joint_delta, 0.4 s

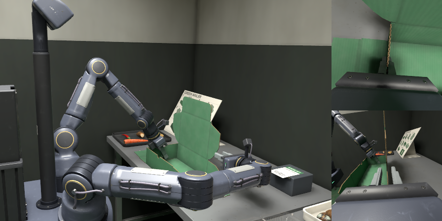R joints 41 74 67 57 5 76 -94, 612 -137 132, 1 100 -5, 100 -1 -1, 26. L joints -6 29 -5 112 -62 19 54, 533 206 24, 49 1 -87, 2 -100 0, 2. Torso joints 389. Base. Camera -122 -1105 559, 44 88 -20, 90 -44 2

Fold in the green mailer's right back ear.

R565443441621566328705500 L494502490502487489515498 B500500500
